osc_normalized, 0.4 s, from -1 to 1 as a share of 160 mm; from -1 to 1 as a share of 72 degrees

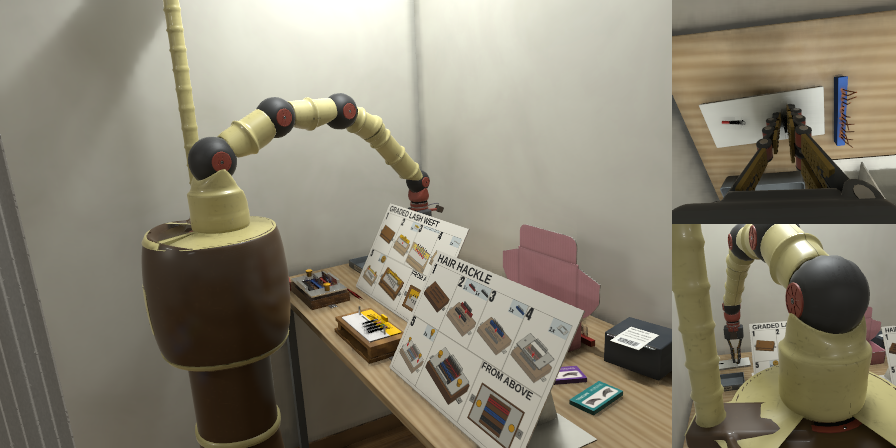R 717 309 31, 0 0 -100, 16 -99 0, 9. Base. Camera 93 -1473 662, 17 95 -25, 98 -20 -9

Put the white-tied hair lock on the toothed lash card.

[-0.006, -0.001, 0.100, 0.000, 0.000, 0.000, 1.00, 0.000, 0.000, 0.000]
